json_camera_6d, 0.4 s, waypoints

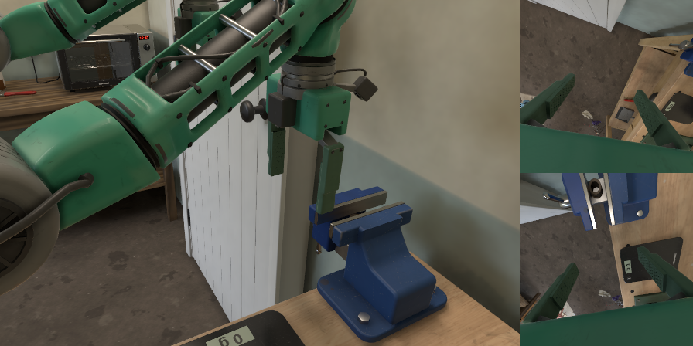R 53 14 534, -2 88 47, 51 41 -75, 104. L -107 -163 748, -2 88 47, 51 41 -75, 104. Base. Camera 1335, 2 -88 -47
{"right": {"position": [0.053, 0.014, 0.534], "rotation": [0.859, -0.222, 0.460, 0.511, 0.412, -0.754], "gripper": 0.104}, "left": {"position": [-0.107, -0.163, 0.748], "rotation": [0.859, -0.224, 0.460, 0.511, 0.412, -0.755], "gripper": 0.104}, "base": [0.000, 0.000, 0.000]}

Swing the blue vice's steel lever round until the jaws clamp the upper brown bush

{"right": {"position": [0.053, 0.012, 0.536], "rotation": [0.859, -0.223, 0.460, 0.511, 0.413, -0.754], "gripper": 0.104}, "left": {"position": [-0.107, -0.165, 0.750], "rotation": [0.859, -0.223, 0.460, 0.511, 0.412, -0.754], "gripper": 0.104}, "base": [0.033, 0.060, 0.119]}
